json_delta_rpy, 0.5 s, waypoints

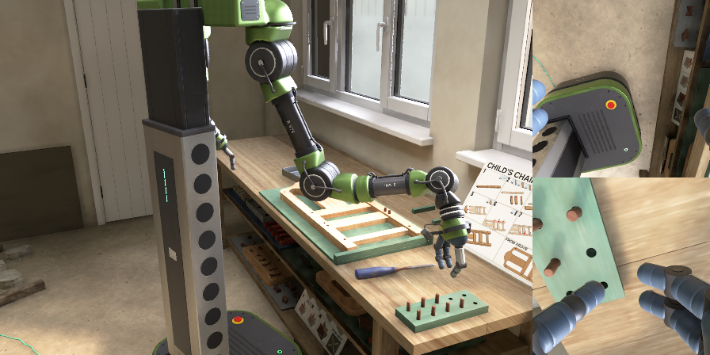R 274 -718 91, 8 5 -100, 46 88 8, 24, tips 0 -21 146, 12 20 147, -12 20 147. L 276 400 115, 0 0 -100, 94 -35 -1, 111, tips 0 65 146, 12 -63 147, -12 -63 147. Base. Camera -853 -1361 774, 59 74 -32, 78 -63 -3

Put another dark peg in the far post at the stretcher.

{"right": {"position": {"x": -35.7, "y": -59.8, "z": -29.9}, "rotation": {"roll": 0.3, "pitch": 0.0, "yaw": -11.0}, "thumb": {"thumb_x": 0.0, "thumb_y": -0.6, "thumb_z": -0.1}, "index": {"index_x": 0.0, "index_y": -0.1, "index_z": 0.1}, "middle": {"middle_x": 0.0, "middle_y": 0.3, "middle_z": 0.0}}, "left": {"position": {"x": -0.1, "y": -0.3, "z": 0.1}, "thumb": {"thumb_x": 0.0, "thumb_y": -0.1, "thumb_z": 0.1}, "index": {"index_x": 0.0, "index_y": -0.2, "index_z": 0.3}, "middle": {"middle_x": 0.0, "middle_y": 0.3, "middle_z": -0.3}}, "base": {"forward": 0.1, "left": -0.2, "turn_left": 0.0}}
